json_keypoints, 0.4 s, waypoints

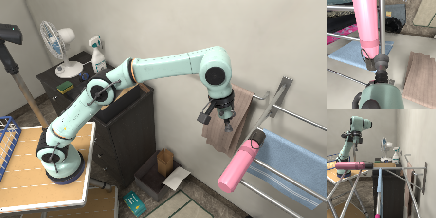R 907 -267 533, 27 -28 -92, -79 48 -38, 40. Camera 673 -676 1068, 7 69 -72, 99 -10 -1
{"arm": {"points": [874.0, -232.7, 643.6, 930.3, -281.3, 544.8, 883.1, -252.3, 521.8]}}

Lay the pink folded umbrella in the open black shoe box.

{"arm": {"points": [884.6, -264.6, 642.4, 942.9, -312.7, 544.4, 895.3, -284.8, 520.8]}}
